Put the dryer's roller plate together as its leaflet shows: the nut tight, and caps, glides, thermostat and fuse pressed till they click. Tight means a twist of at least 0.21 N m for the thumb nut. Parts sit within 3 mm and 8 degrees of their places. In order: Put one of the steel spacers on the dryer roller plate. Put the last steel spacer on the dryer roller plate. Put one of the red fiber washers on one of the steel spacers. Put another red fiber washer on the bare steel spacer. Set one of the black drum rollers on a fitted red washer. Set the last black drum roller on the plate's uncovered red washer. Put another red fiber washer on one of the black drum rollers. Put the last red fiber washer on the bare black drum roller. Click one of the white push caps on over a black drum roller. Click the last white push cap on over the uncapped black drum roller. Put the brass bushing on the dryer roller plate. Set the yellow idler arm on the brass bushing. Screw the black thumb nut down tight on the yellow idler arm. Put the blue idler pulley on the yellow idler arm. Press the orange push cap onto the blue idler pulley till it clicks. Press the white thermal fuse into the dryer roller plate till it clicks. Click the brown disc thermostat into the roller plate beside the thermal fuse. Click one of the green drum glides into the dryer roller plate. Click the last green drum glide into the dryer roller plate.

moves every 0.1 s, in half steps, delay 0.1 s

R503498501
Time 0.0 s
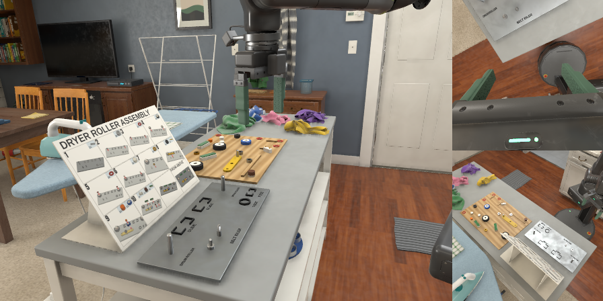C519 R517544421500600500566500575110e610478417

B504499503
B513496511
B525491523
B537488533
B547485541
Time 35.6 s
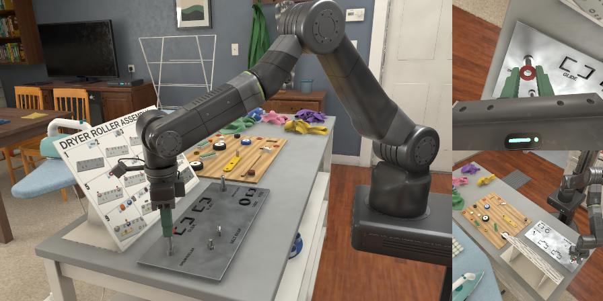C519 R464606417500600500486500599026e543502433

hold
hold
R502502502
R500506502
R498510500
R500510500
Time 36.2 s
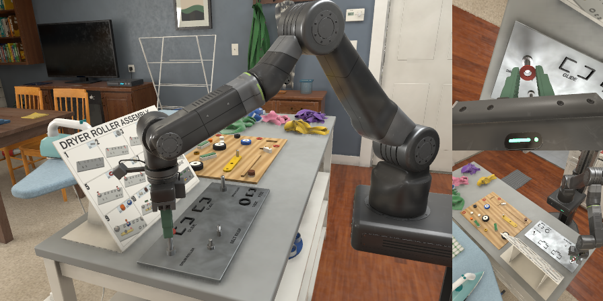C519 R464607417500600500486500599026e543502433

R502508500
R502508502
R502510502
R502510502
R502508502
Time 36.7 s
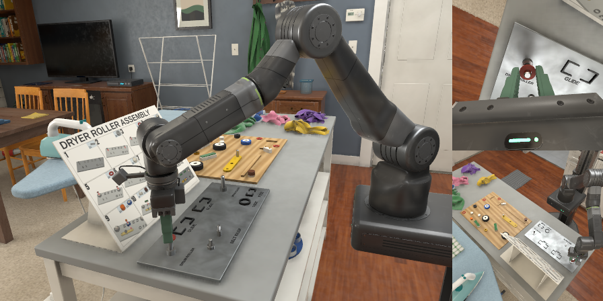C519 R464611417500600500486500599026e542503432

R502508502
R502510500
R502510500
R502510502
R502510502
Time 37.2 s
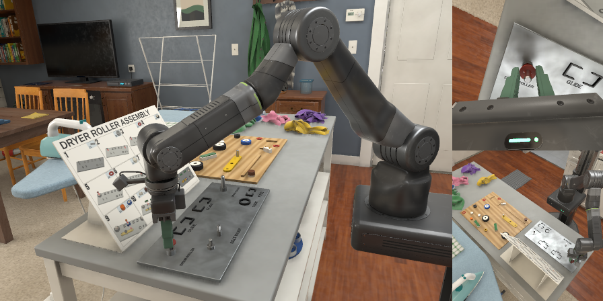C519 R464614417500600500486500599026e541505432

R502510502
R502508500
R502508500
R502510500
R504508502500500500515
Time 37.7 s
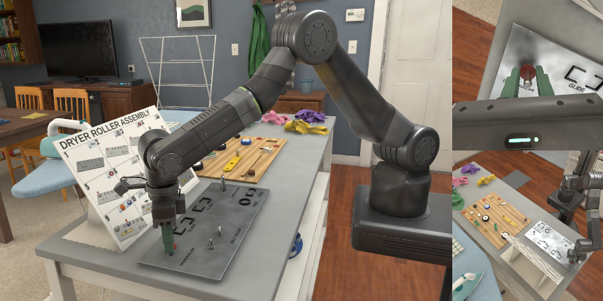C519 R464617417500600500486500599026e539506432

hold
hold
R502500502
hold
hold
hold
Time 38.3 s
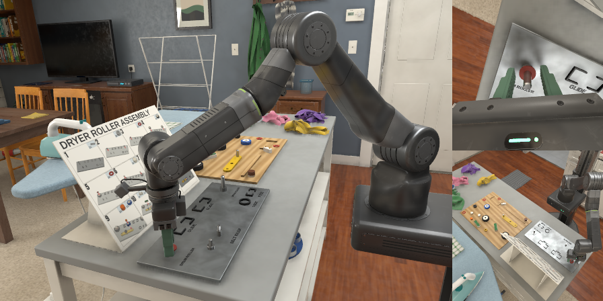C519 R464618417500600500486500599041e539507431

hold
hold
hold
R502496500
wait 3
R504476500
R504454500
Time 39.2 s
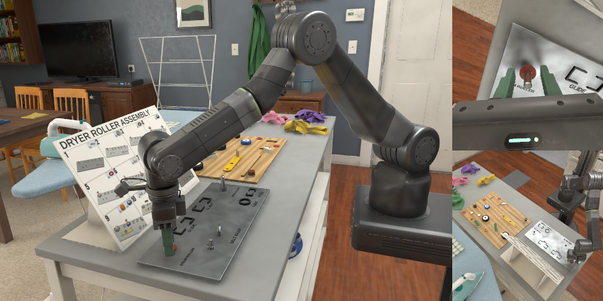C519 R464617417500600500486500599041e539507431

R502442502
R502438502
R502442502
R502450500
R502470500
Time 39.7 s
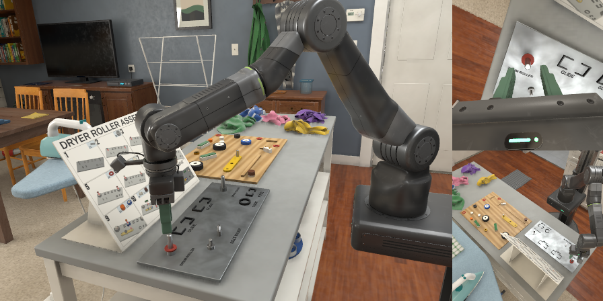C519 R464602417500600500486500599041e544501433

hold
hold
hold
hold
B500496500
B500488500
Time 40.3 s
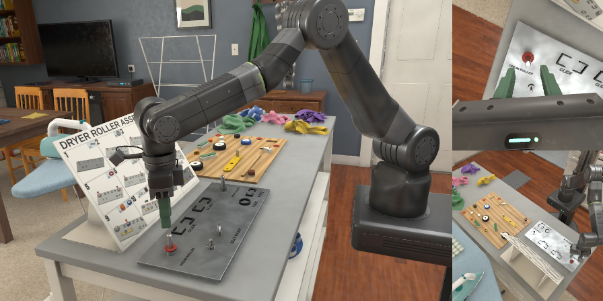C519 R464599417500600500486500599041e545499434

B500479500
B500470500
B500463500
B500456500
B500450500
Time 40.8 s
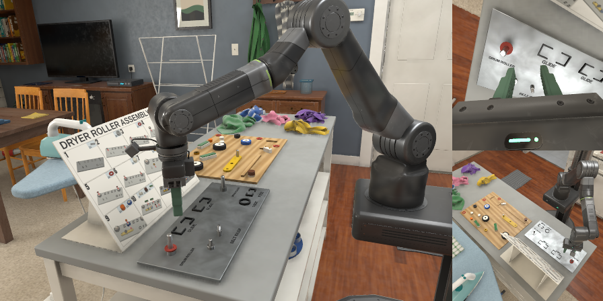C519 R470599431500600500486500599041e550499446

B500444500
B500439500
B500436500
B500433500
B500432500
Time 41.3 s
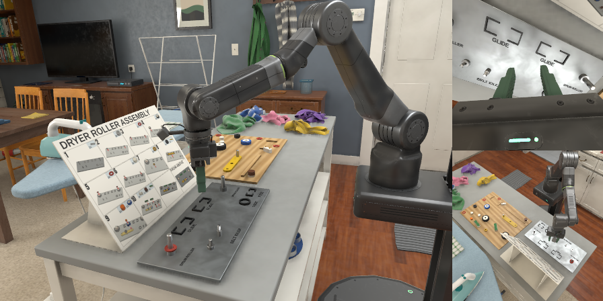C519 R482599462500600500486500599041e562499475

B500431500
B500432500
B500433501
B500436500
B500440500
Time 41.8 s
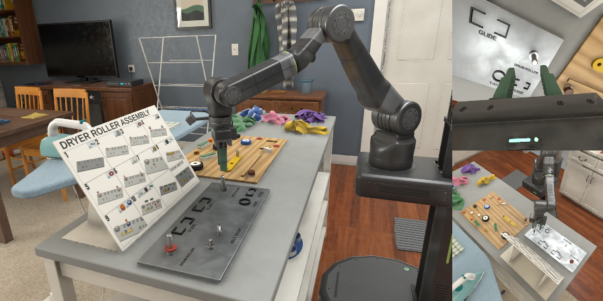C519 R496599496500600500485500599041e575499510

B500445500
B500451500
B499457500
B499464500
B500472500
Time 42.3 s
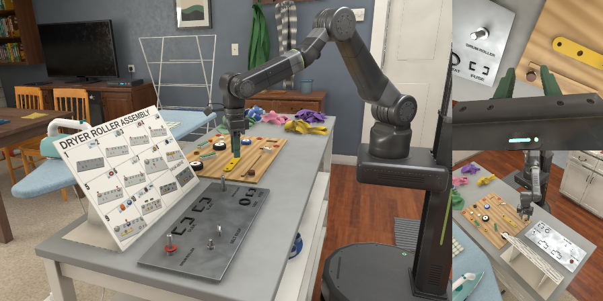C519 R506599522500600500485500599041e586500537

B500481500
B500489500
hold
hold
hold
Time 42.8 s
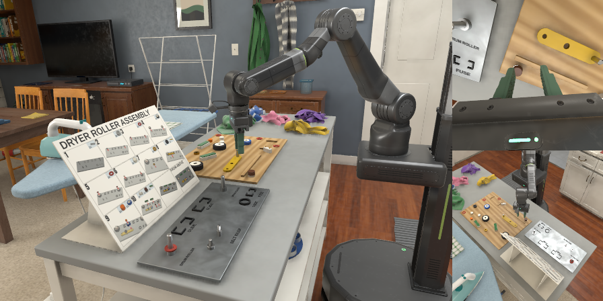C519 R509599529500600500485500599041e590500546

hold
hold
R497498528500500500504
R491498559
R487498581
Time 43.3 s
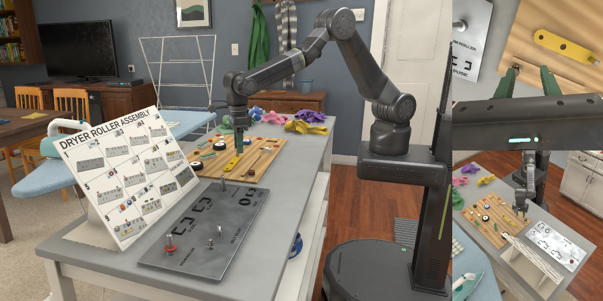C519 R508599533500600501485499599041e589499547

R487498594
R485498602500500500497
R485496604
R483496604
R483498604
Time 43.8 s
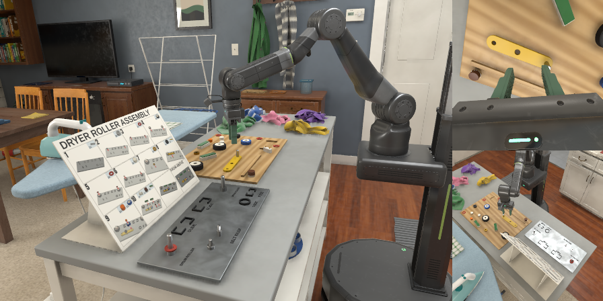C519 R503599560500600500485500599045e586499559

R483500604
R485500604
R485498604
R483496604
R483496604
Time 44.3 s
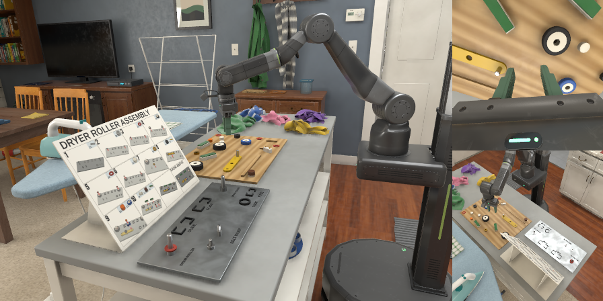C519 R498599588500600500485500599042e582502573

R485496604
R486498606
R486498606
R484498606
R484498606
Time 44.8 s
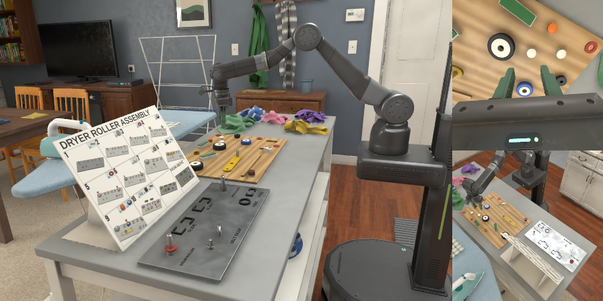C519 R493599617500600500485500599042e576509587

R484500606
R485500604
R485510598
R486524586
R491544557
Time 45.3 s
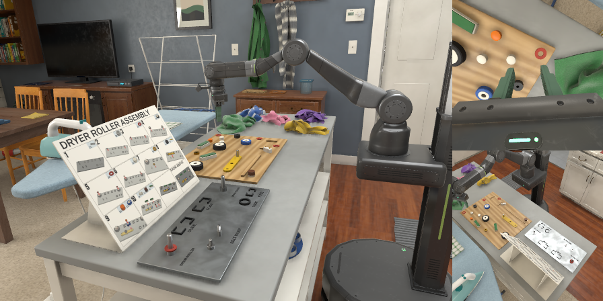C519 R488601646500600500486500599042e570523603

R496552526
R499534506
hold
R502498500
hold
R502502500
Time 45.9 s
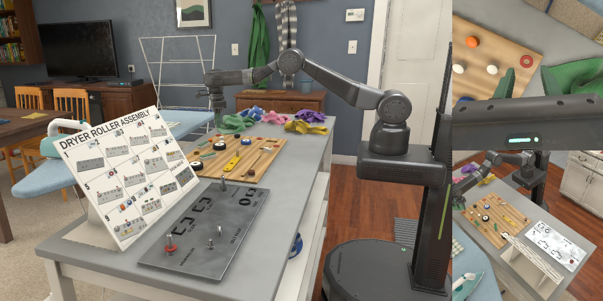C519 R487609652500600500485500599042e566532608

R504518498
R504534496
R504540496
R504536498
R504528500
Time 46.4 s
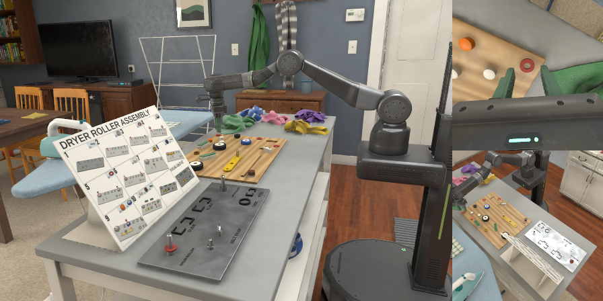C519 R487616651500600500485500599042e566533608

R504518500
R502508500
hold
hold
hold
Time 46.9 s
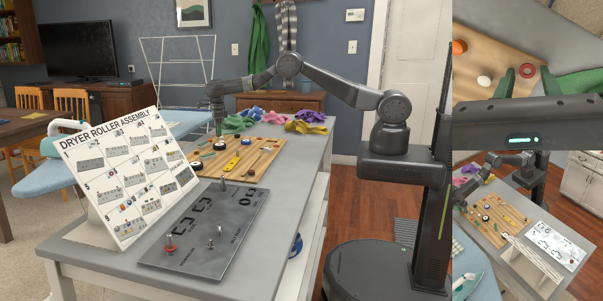C519 R488621651500600500485500599042e565535608

R502498500500500502460
R502498500500500502460
R502498500500500500460
hold
hold
R502498498500500500473
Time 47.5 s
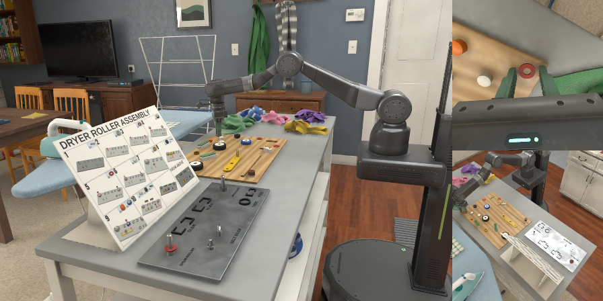C519 R488621651500600500485500599027e565535608

hold
hold
R502484500
R502456500
R503428490
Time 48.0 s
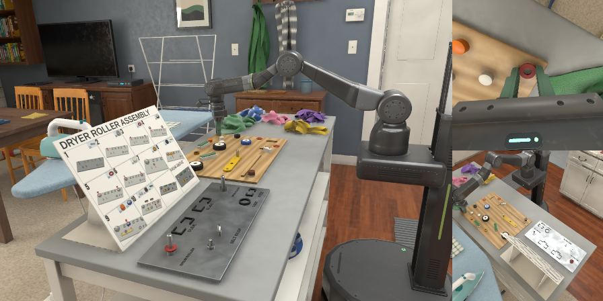C519 R488618651500600500485500599027e565534608

R504410474
R505422443
R508452409
R508480385
R507492377
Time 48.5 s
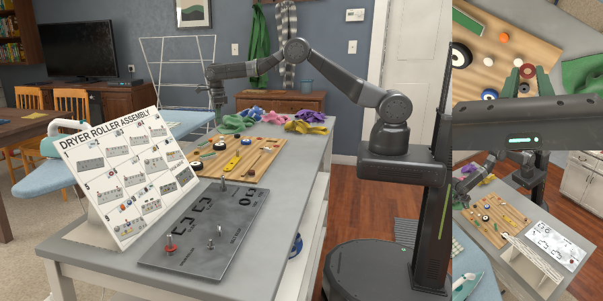C519 R488601636500600501485499599027e570521600

R509496375
R509498375
R507498377
R505500379
R505500379
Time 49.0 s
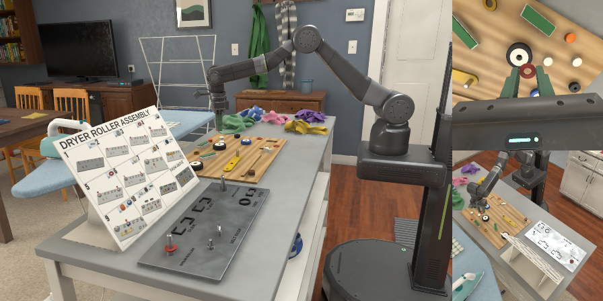C519 R490600601500600501486499599027e574510582

R507498377
R509498377
R509498379
R507498381
R507498379
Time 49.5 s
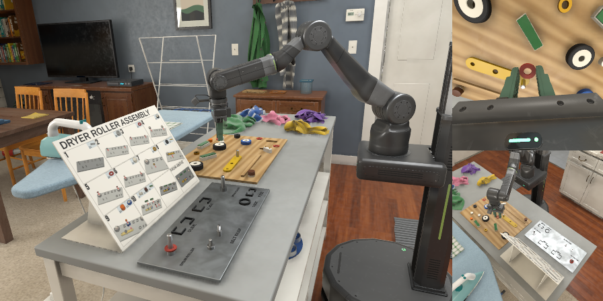C519 R491601567500600501486499599027e577507565

R507498379
R507496379
R509496379
R509496377
R507498377
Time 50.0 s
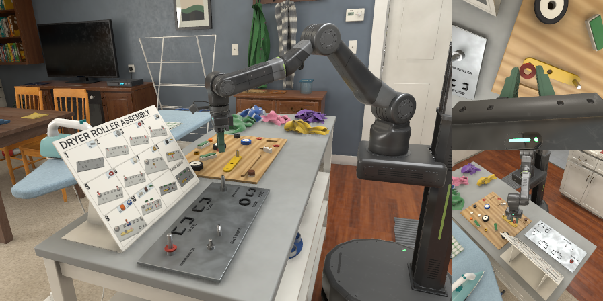C519 R493600533500600501486499599027e579510548

R507500379
R508502385
R508502393
R507512419
R504530453
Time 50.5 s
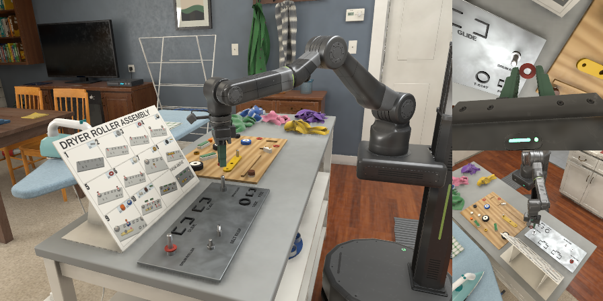C519 R494601501500600501485499599027e579520532

R503530484
R504514496
hold
hold
hold
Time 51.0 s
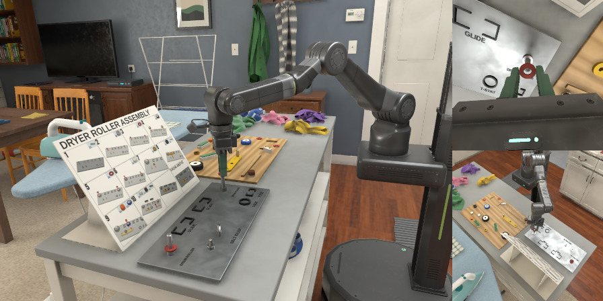C519 R494606497500600500485500599027e579524528

R502500502
R502504502
R502508502
R502510502
R502510502
R502508500
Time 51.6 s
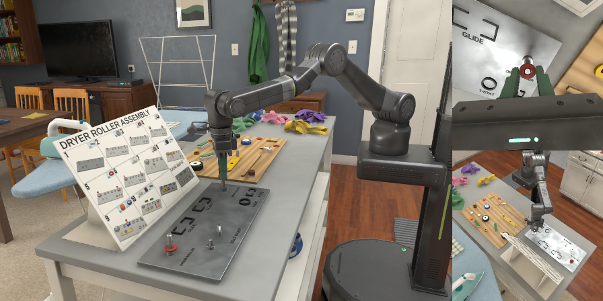C519 R494609497500600500485500599027e578525528

R502508500
R502508500
R502510502
R502510502
R502510500
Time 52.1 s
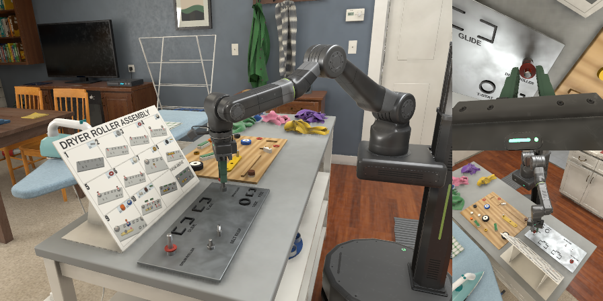C519 R494612497500600500485500599027e578526527

R502508500
R502508500
R502508500
R502508500
R502508500
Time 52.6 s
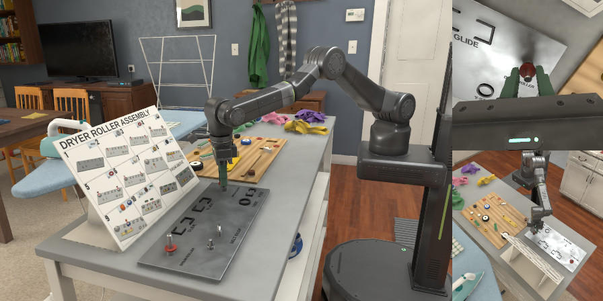C519 R494615497500600501486499599027e577527527

R502510500
R502510500
R502506500498500502515
R502502502498500500514
R502498502500500500500
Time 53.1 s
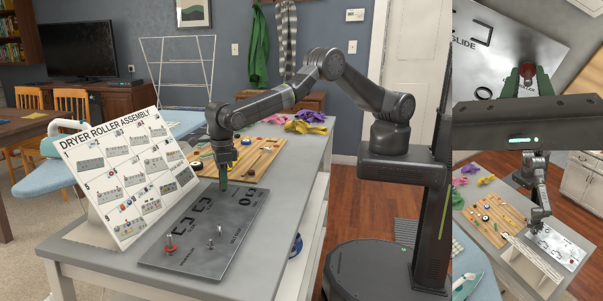C519 R494617497500600500486500599027e577528527

hold
hold
hold
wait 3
R502476500
R502454500
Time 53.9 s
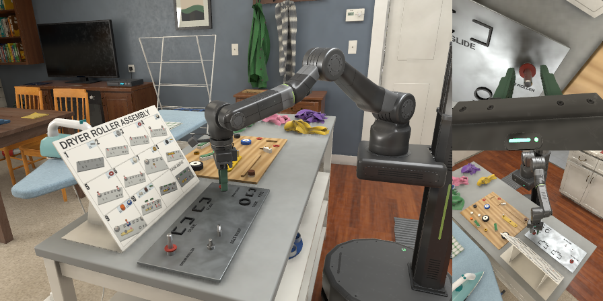C519 R494617497500600500486500599041e577528527

R504440502
R504438502
R502440502
R502448502
R502470502
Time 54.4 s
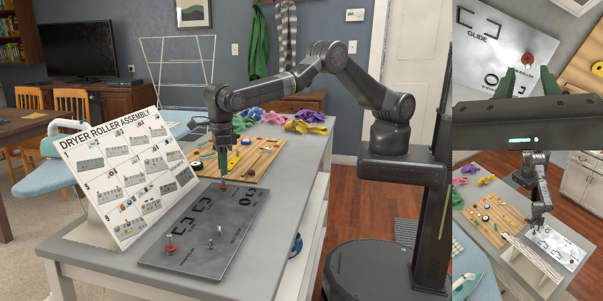C519 R494603497500600500485500599041e579523528

hold
hold
hold
B500506500
B500515500
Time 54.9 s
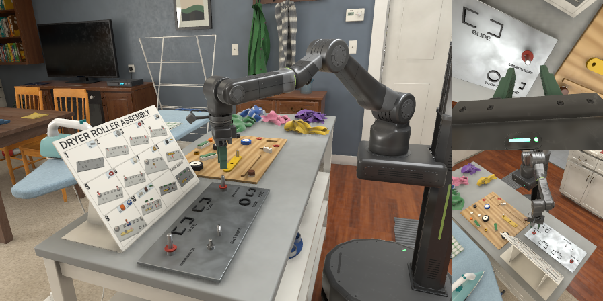C519 R494599497500600500486500599041e580522528

B500526500
B500536500
B500545500
B500553500
B500559500
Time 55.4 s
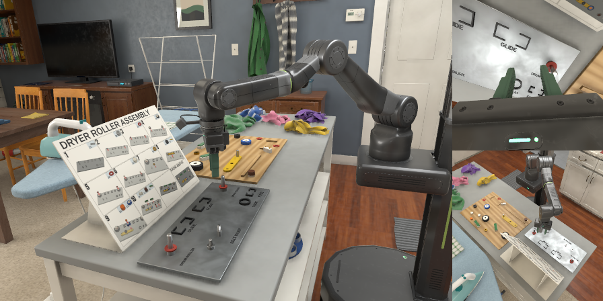C519 R487599479500600500485500599041e574522514

B500562500
B499564500
B499565500
B500564500
B500561500
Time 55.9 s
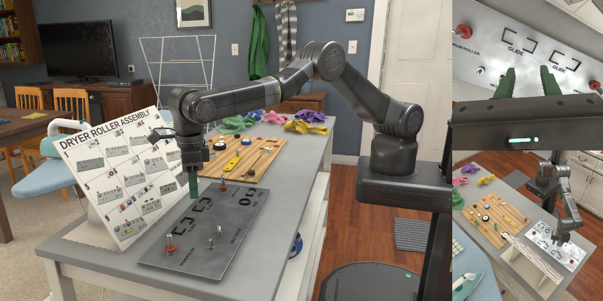C519 R475599446500600500486500599041e561522482

B500556500
B500549500
B500540500
B500531500
B500522500
